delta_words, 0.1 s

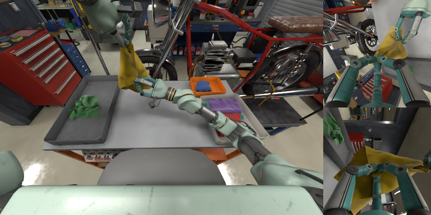R -113 317 395, -93 -13 35, 29 -86 42, 1, tips 0 -9 143, 7 4 142, -8 3 142. L -124 146 407, 15 78 60, 32 54 -78, 3, tips 0 9 147, 6 -7 146, -10 -5 147. Base. Head 0 52. Camera 1486, 0 79 61, 100 0 0

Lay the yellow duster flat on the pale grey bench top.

R right 1 down 1 away 3 close 1t500509496i490494494m511495494 L right 0 tipaway 0 close 3t500496498i497505498m506502497 E500500
